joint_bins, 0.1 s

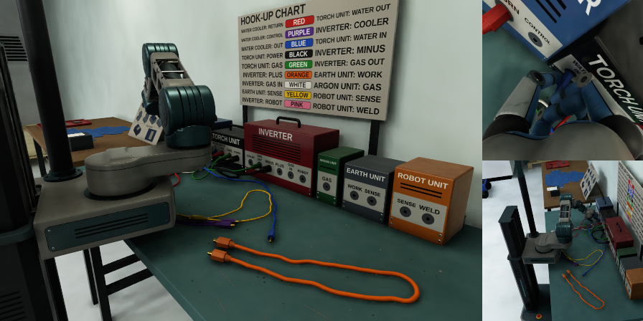R joints 3 -91 55 82 45 23 141, 467 466 60, 66 13 -74, 19 -98 0, 12, tips 0 -16 161, -13 0 128, 0 15 157, 23 0 97. Torso joints 590. Base. Camera -9 -726 391, 45 85 -28, 88 -47 -2

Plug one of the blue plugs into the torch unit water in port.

128 128 128 128 128 128 128 0 128 130 127 128 128 128 128 128 128 128 128 128 128 128 128 128
